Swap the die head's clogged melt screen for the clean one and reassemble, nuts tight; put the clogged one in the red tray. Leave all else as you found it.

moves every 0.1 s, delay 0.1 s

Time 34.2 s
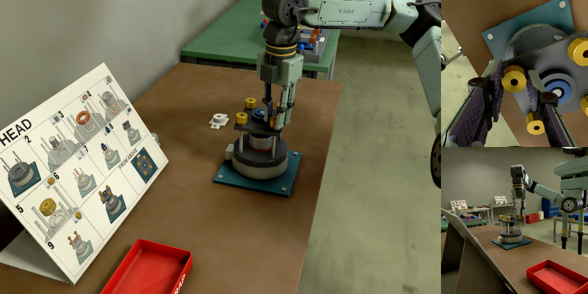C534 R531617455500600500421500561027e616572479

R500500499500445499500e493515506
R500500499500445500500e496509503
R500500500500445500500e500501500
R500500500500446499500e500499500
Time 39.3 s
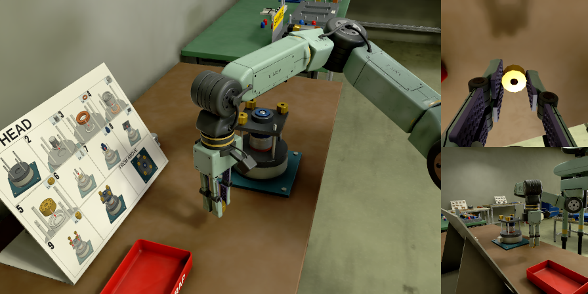C534 R496645412501600500571499571026e565582471

R497521496500508501500
R499513499
R500506500
hold
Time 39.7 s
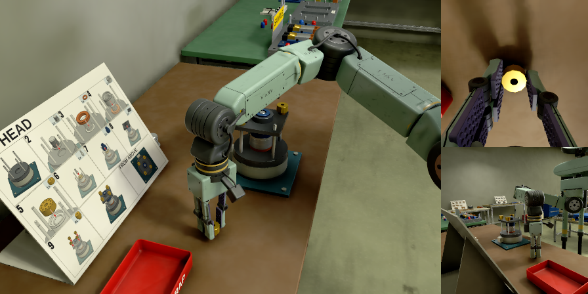C534 R494655409500600500579500561026e561586470

hold
R500502500500500500514
R500502500500500500511
hold
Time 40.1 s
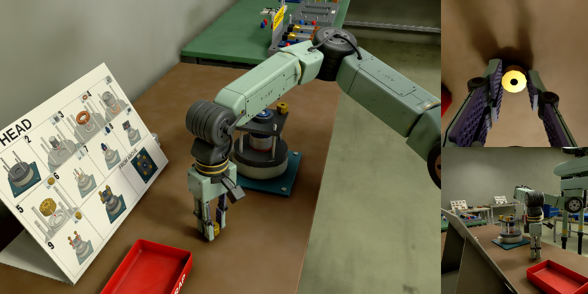C534 R494655409500600500579500561030e561586470

hold
R500494500
R500484500
R500475501500504500500
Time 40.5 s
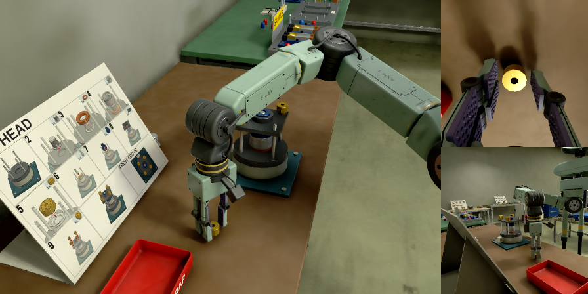C534 R494654409500600500579500561037e561586470

R501471503500511500500
R501470505500516500507
R502470508500518499500e507491501
R503471511500519499500e508499505
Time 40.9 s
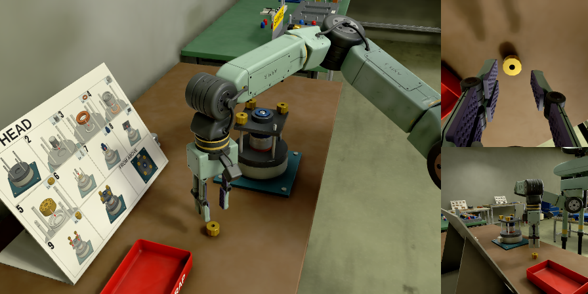C534 R495641411500600500589500546039e564579469

R504473515500520500500
R506475518500520500500
R507477520500519500500
R506478521500519499500e515494506
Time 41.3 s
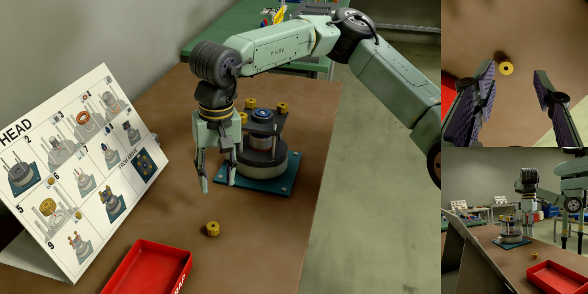C534 R497629418500600500598500518044e569576471

R507479523500519499500e512503508
R508482524500519500500e515502508
R508484525500519500500
R508485526500519500500
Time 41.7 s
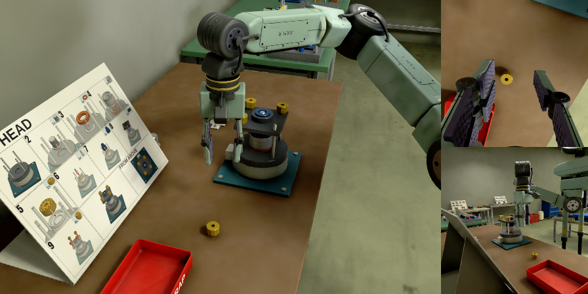C534 R500621428499600500599500489044e576575474

R508486527500518500500
R508487528500519499500
R508487529501519499500
R509489529501519500500
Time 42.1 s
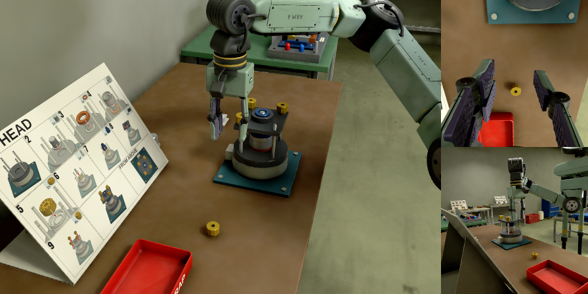C534 R504615439500600500592500461044e585572475

R510490529500519500500
R510491528500519500500
R509491529500520500500
R508493530500519500500
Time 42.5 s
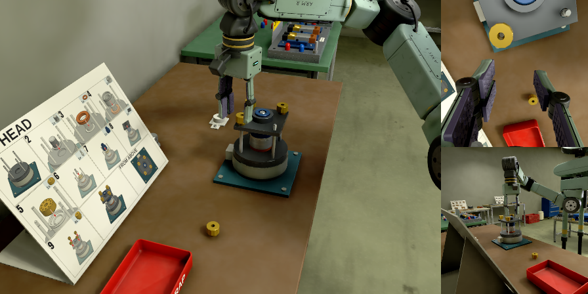C534 R509610452500600500577500436044e593569476

R509494531500519499500
R510495531501519499500e511506505
R510495530501519500500e510509507
R509497530500519500500
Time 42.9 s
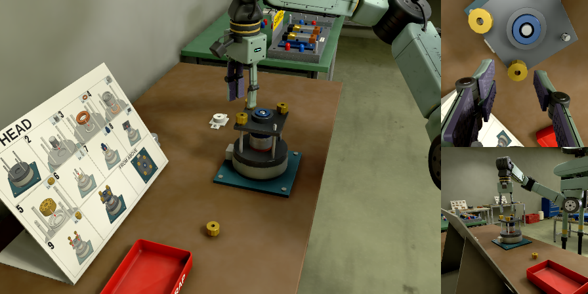C534 R513607465500600500556500417044e599568477

R509499529500519500500
R508501525501519500500
R506502521501519500500
R504505514500517500500
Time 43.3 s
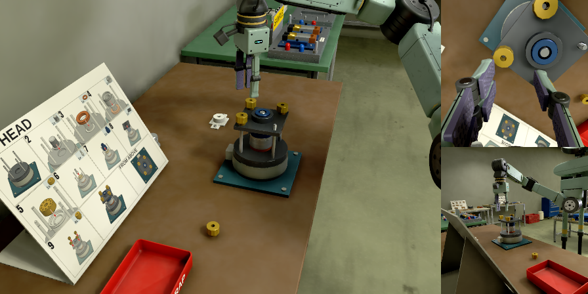C534 R517607477500600500529500404044e604569478

R502508507500513500500
R501508503500508500500
hold
R500501500
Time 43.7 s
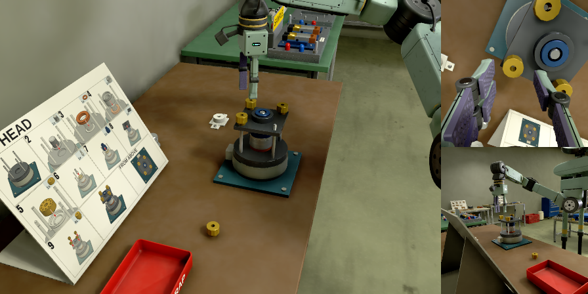C534 R518610480500600500513500401044e606569478

hold
hold
R501509500500500500492
R502516500
R501517501
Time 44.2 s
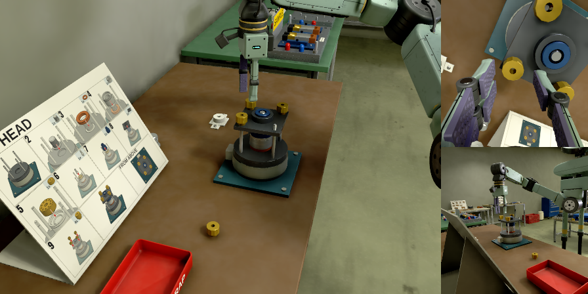C534 R519613480500600500513500401041e607570479

R500512500
R500506499
hold
R500500500
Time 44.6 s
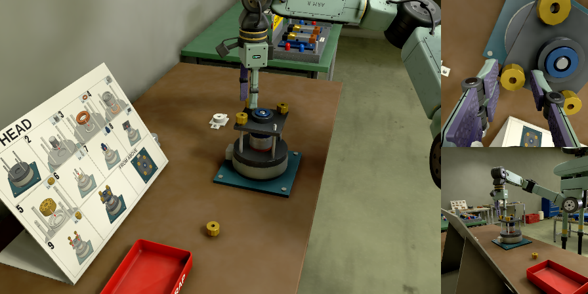C534 R519617480500600500513500401036e608572480

hold
R500500500500500500482
R500500500500499500500
R500500501500494500500
R500500500500476500500
R500500499500457500500
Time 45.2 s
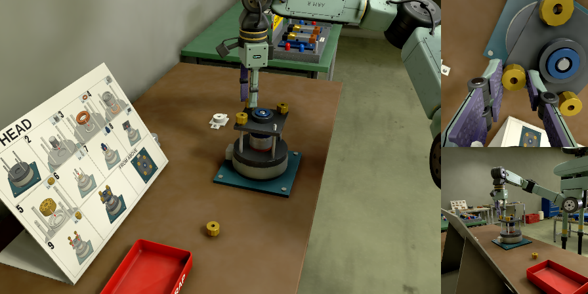C534 R519617480500600500516500401027e608572480

R500500499500448500500
R500500499500445500500
R500500499500446500500
R500500499500446500500e497510503
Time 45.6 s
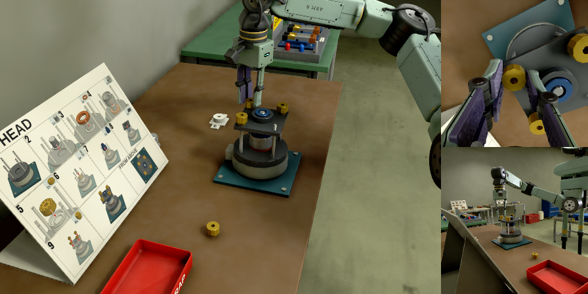C534 R519617480500600500577500436026e606579482

R500500499500446500500e500498499
R499500499500446500500
R499500499500446500500e499500500
R499500499500446500500e500497499
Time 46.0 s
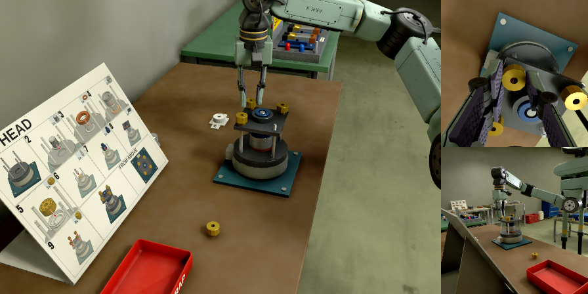C534 R519617480500600500599500512026e606581483

R499500499500445500500
R499500499500446499500e499498499
R500500498500446499500e500497499
R500500498500449500500
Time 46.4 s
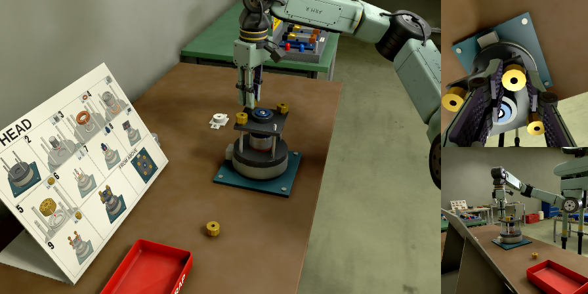C534 R519617480500600500561500580026e606581483

R500500498500469500500
hold
hold
R500500498500499499500
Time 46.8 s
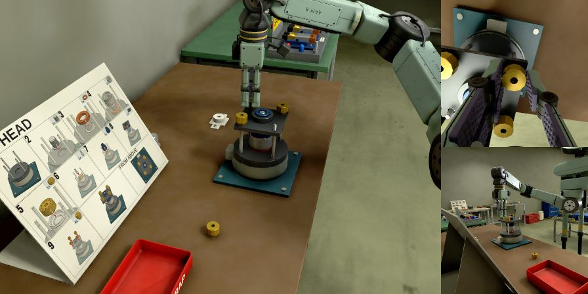C534 R519617480500600500516500599026e605582483

hold
hold
R500500498500500500514
R500500498500500500510
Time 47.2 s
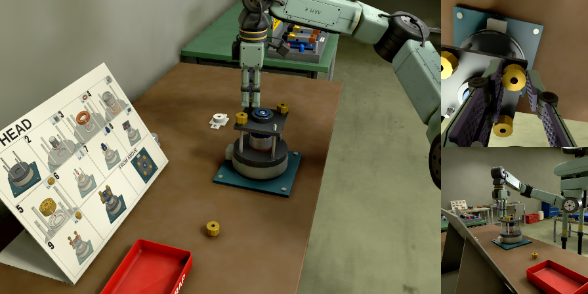C534 R519617480500600500516500599026e605582483

hold
hold
R500500500500504500500
R500500500500523500500
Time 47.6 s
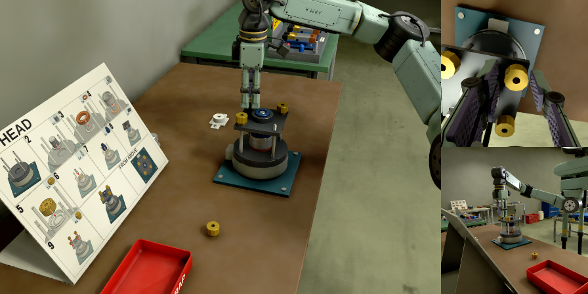C534 R519617480500600500516500599036e605582483

R500500500500544500500
R500500500500554500500e505484495
R500500501500555500500
R500500500500555501500
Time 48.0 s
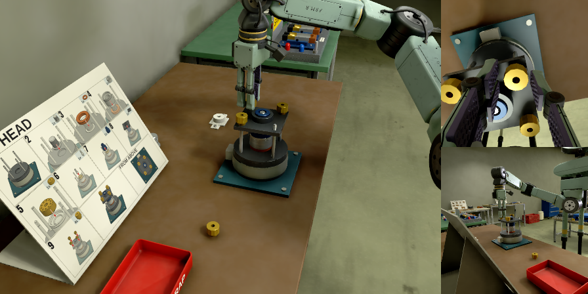C534 R519617480500600500564499577036e606578482

R500500500500555501500
R501499500500555500500
R500500500499555500500e501495498
R500500500500554500500e500500500
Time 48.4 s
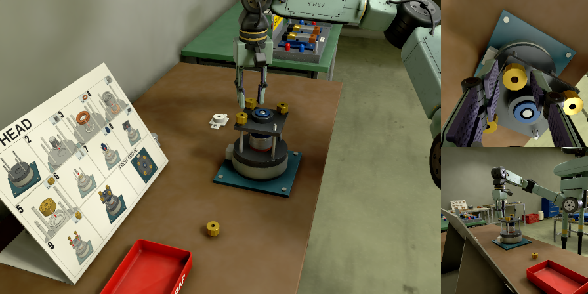C534 R519617480500600500600500503036e608571479

R500500500500555500500e500503501
R500500500500556500500
R499500500500555500500e500501500
R500500500500555500500e501500500
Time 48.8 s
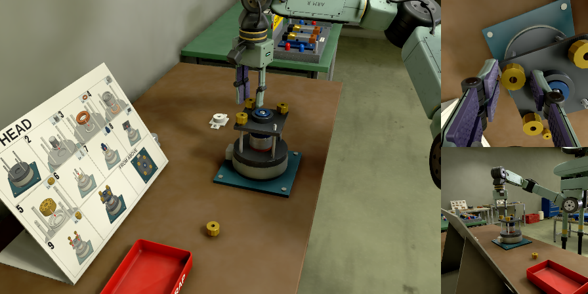C534 R519617480500600500570500428036e608571479

R500500500500555500500e501504502
R500500500500555500500
R500500500500556500500e500503501
R500500500501555500500e500501500
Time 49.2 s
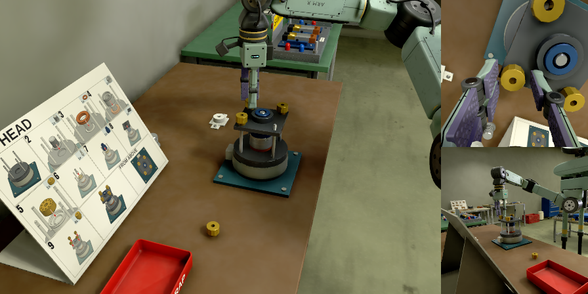C534 R519617480500600500495500400036e608571479

R500500500500555500500e500502501
R500500500500555500500e501499500
R500500500500555500500e500501501
R500500500500554500500e500500500
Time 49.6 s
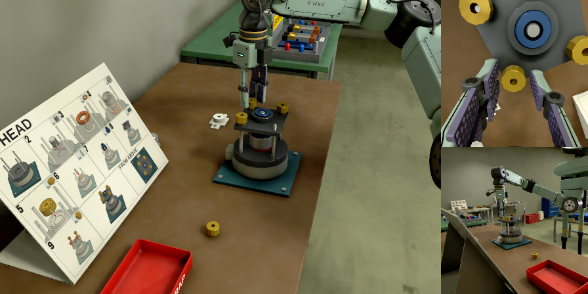C534 R519617480500600500422500437036e608571479

R499500500500554500500e500497498
R500500500500555500500e500500500
R500500500500556500500e500500500
R500500500500555500500e499502501
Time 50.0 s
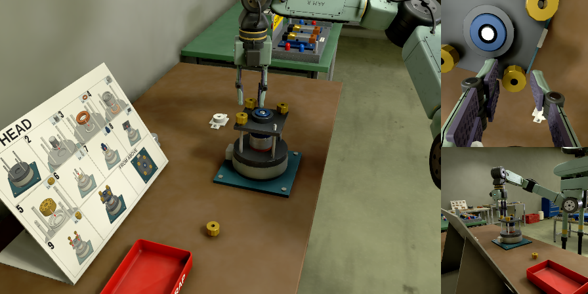C534 R519617480500600500403500524036e608571479

R500500500500556500500
R500500500500556500500
R501500500500552500482e502485493
R501500500500530500500
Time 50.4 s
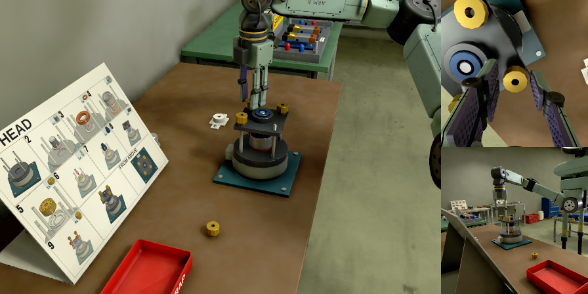C534 R519617480500600500444500583036e608568478

R500500500500505500500
R500500500500477500500
R500500498500455500500
R500500498500445499500
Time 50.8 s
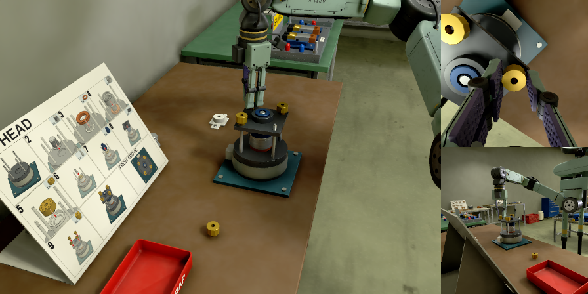C534 R519617480500600500447499585027e608569478

R500500498500444499500
R501500498499444500500
R501500499499442500500e496521508
R501500499499443499500
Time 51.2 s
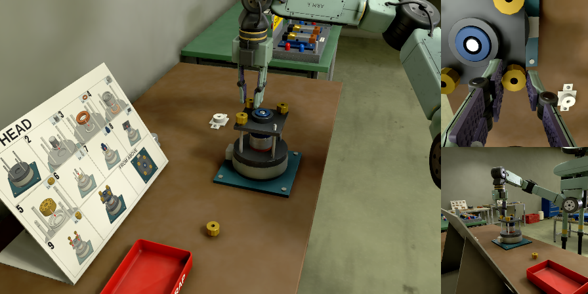C534 R519617480500600500402500519026e607577482

R501500499500444499500
R500500499500444500500e499503501
R500500499500444500490
R500500499500444499500e498503501
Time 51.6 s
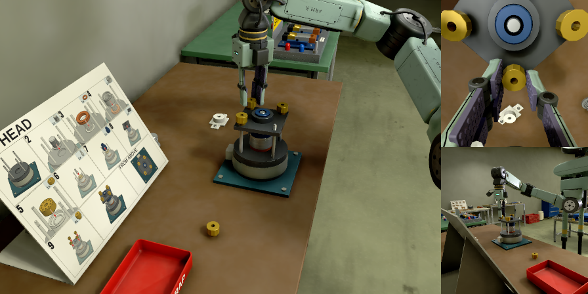C534 R519617480500600500414500449026e606580483

R500500499500443499500e500497499
R501500499500444500500
R501500499500444500500e500500500
R500500499500445500500e500497499
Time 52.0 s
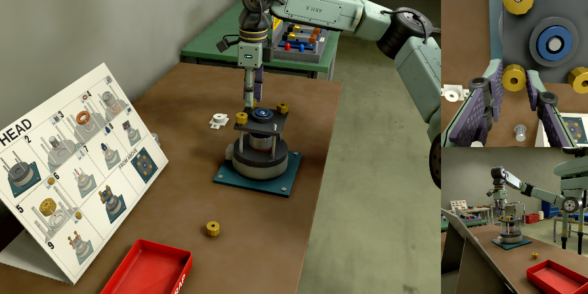C534 R519617480500600500480500402026e606580483

R500500499500445500500
R500500499500445500500e499500500
R500501499500444500500e499499500
R500501499500445500500e498502501
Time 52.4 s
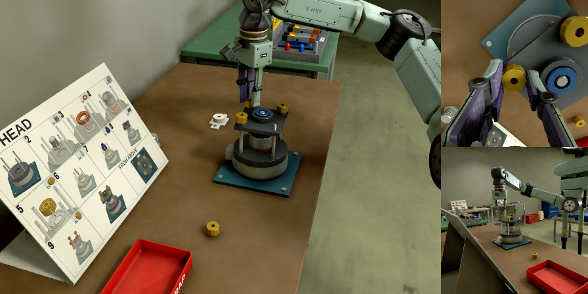C534 R519617480500600500559500419026e606580483

R500501499500445500500e500500500
R500501499500445500500
R500501499500445500500e500497499
R500501499500445500500e500496499
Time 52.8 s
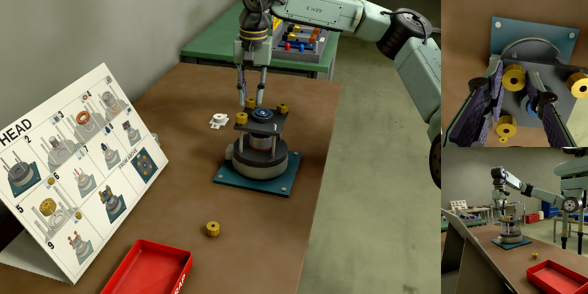C534 R519617480500600500599500489026e606581483

R500501498500445500500e499501500
R500501498500445500500e499498499
R500501498500445500500
R500501499500446499500
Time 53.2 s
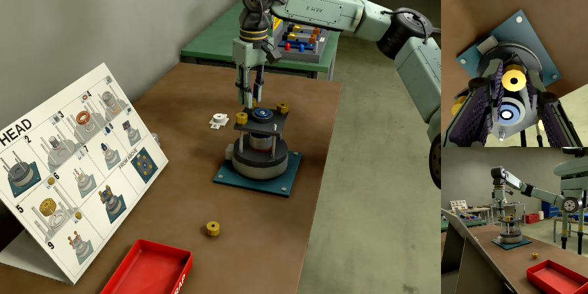C534 R519617480500600500575500566026e606580483

R500501499500449499500
R500501498500467500500
hold
hold
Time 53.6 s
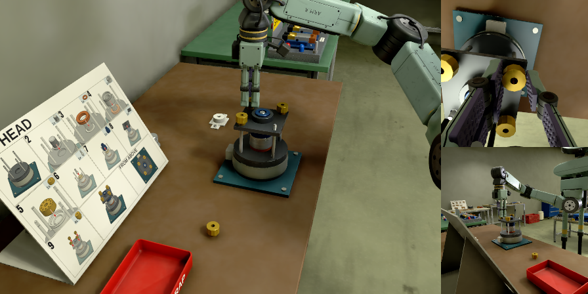C534 R519617480500600500518500598026e605584484

hold
R500501498500500499514
R500501498500500499510
hold
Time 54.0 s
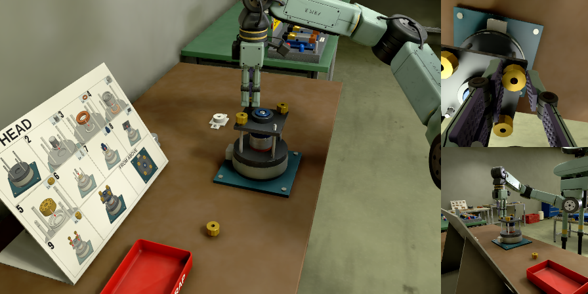C534 R519617480500600500516500599026e604584484

hold
hold
hold
hold
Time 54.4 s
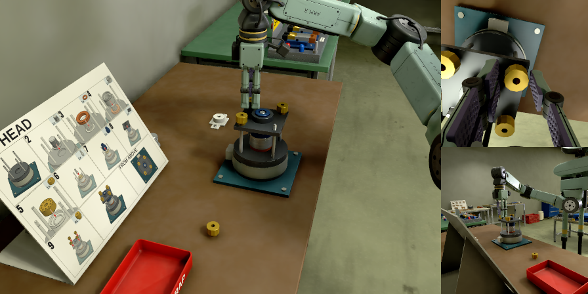C534 R519617480500600500515500599036e604584484

hold
R500500501500513500500
R500500501500535500500
R500499500500550501500e506485496
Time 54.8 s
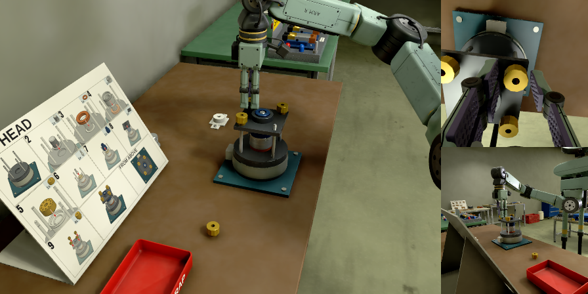C534 R519617480501600500530500595036e604584484

R500499500500554501500
R500500500500556500500
R500501500500556500500
R500500500500556500500
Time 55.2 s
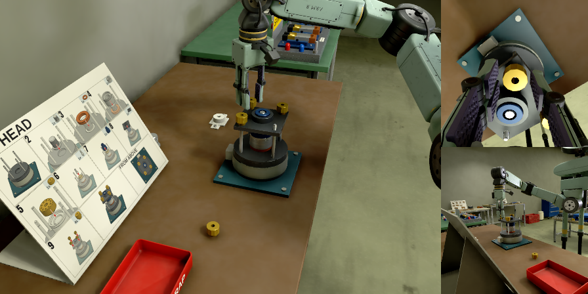C534 R519617480500600500594500534036e607576481

R500499500500555500500
R500499500500555500500
R500500500500555501500e502495498
R500500500500555501500e501502501
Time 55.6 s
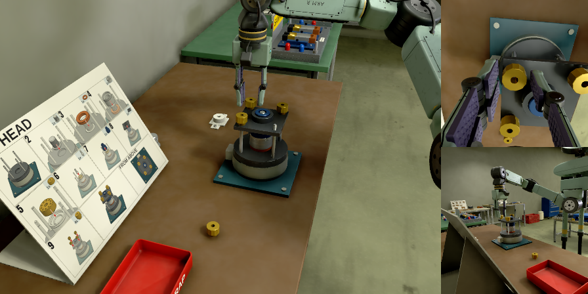C534 R519617480501600500593500463036e607571479

R500500500500555500500e500503501
R500500500500556500500e500500500
R500500499500556500500e500502501
R500500500500556500500
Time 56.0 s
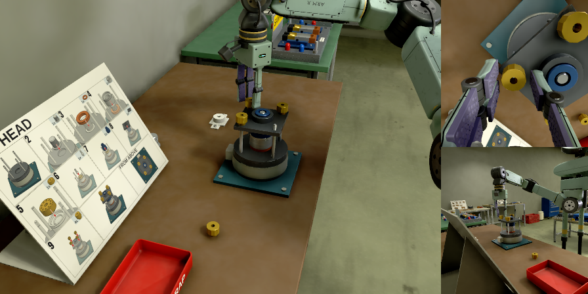C534 R519617480500600500536500407036e608571479

R500501500500555500500e500501500
R500500500500555500500e501501500
R500500500500555500500e500504502
R500499500500556500500
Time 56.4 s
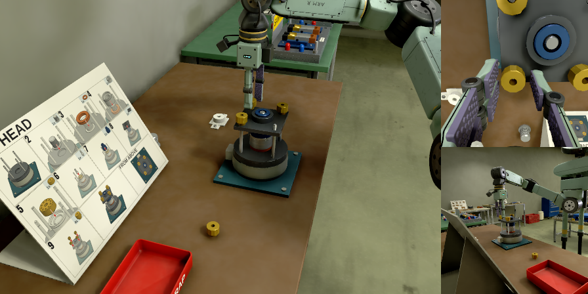C534 R519617480500600500454500411036e608571479

R500500499500555500500e500500500
R500500500500555500500e500500500
R500500500500556500500e499502501
R500500500500555500500e500500500
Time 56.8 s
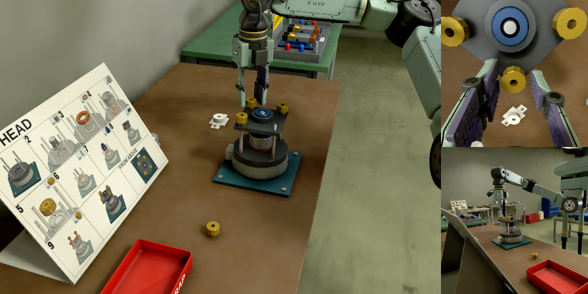C534 R519617480500600500403500474036e608571479

R500500500500554500500e500499499
R500500501500556500500e500500500
R500500501500555500500e500497499
R500500500500554500500e499500500
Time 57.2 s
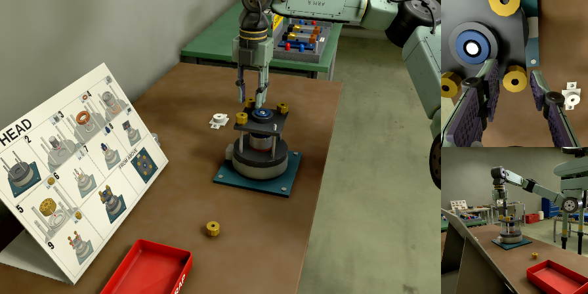C534 R519617480500600500415500553036e608571479

R500500500500556500500
R500500500500542500482e501493497
hold
R500500500500490500500
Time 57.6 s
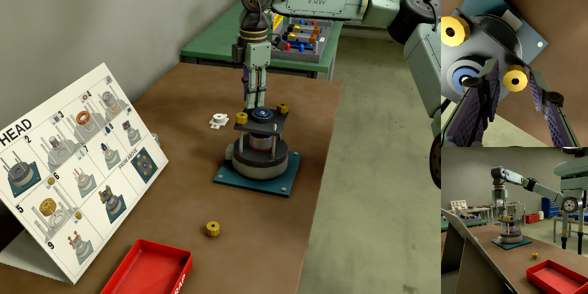C534 R519617480500600500468500595032e608569478

R500501500500465500500
R500501498500449500500
R500501498500444499500
R500501499500444499500
